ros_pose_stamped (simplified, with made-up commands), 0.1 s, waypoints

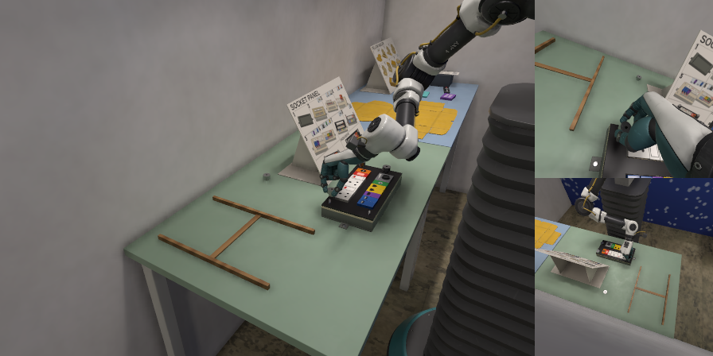R 200 -477 88, 24 -6 -97, -19 -98 1, 5, tips 15 33 124, 15 62 125, 7 45 63, -10 43 56, -22 42 51. Base. Camera 963 -96 599, -69 -54 -48, -60 80 -4
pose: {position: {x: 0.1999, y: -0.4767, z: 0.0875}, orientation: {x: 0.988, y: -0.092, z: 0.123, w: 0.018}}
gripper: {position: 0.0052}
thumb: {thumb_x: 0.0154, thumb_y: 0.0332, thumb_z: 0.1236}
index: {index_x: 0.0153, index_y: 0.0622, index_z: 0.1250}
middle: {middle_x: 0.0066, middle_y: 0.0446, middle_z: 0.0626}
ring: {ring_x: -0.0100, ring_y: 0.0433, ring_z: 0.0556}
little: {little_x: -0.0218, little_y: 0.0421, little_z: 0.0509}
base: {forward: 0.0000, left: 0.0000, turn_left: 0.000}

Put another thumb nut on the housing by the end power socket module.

pose: {position: {x: 0.2037, y: -0.4774, z: 0.0823}, orientation: {x: 0.990, y: -0.090, z: 0.104, w: 0.030}}
gripper: {position: 0.0000}
thumb: {thumb_x: 0.0163, thumb_y: 0.0450, thumb_z: 0.1198}
index: {index_x: 0.0173, index_y: 0.0495, index_z: 0.1211}
middle: {middle_x: 0.0066, middle_y: 0.0447, middle_z: 0.0629}
ring: {ring_x: -0.0101, ring_y: 0.0436, ring_z: 0.0554}
little: {little_x: -0.0211, little_y: 0.0413, little_z: 0.0507}
base: {forward: 0.0004, left: -0.0001, turn_left: 0.000}
